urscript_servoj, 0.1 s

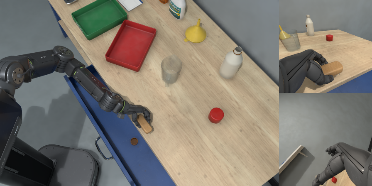R joints 28 23 -3 120 -117 50 -102, 546 -119 1344, 19 98 11, 98 -19 0, 81, tips 13 -10 103, 18 89 104, 3 89 105, -11 90 102, -24 88 86. L joints 10 47 -33 106 7 -50 107, 540 255 957, 42 -47 -77, -72 -69 3, 31, tips 13 -16 104, 17 -60 105, 3 -59 105, -11 -56 102, -23 -69 92. Torso joints 875. Camera 639 -150 2159, -11 41 -90, 98 20 -3
servoj([0.4804, 0.3960, -0.0448, 2.0884, -2.0399, 0.8714, -1.7852]) # right
rq_move(0) # right
set_thumb([0.013, -0.010, 0.103]) # right
set_index([0.018, 0.089, 0.104]) # right
set_middle([0.003, 0.089, 0.105]) # right
set_ring([-0.011, 0.090, 0.102]) # right
set_little([-0.024, 0.088, 0.086]) # right
servoj([0.1788, 0.8130, -0.5680, 1.8515, 0.1205, -0.8706, 1.8599]) # left
rq_move(157) # left
set_thumb([0.013, -0.016, 0.104]) # left
set_index([0.017, -0.060, 0.105]) # left
set_middle([0.003, -0.059, 0.105]) # left
set_ring([-0.011, -0.056, 0.102]) # left
set_little([-0.023, -0.069, 0.092]) # left
set_torso([0.875])

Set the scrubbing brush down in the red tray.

servoj([0.4804, 0.3960, -0.0450, 2.0892, -2.0412, 0.8719, -1.7840]) # right
servoj([0.0636, 0.9547, -0.4669, 1.9661, 0.1465, -0.8837, 1.9261]) # left
rq_move(204) # left
set_thumb([0.014, -0.040, 0.098]) # left
set_index([0.017, -0.046, 0.101]) # left
set_middle([0.003, -0.053, 0.104]) # left
set_ring([-0.011, -0.052, 0.101]) # left
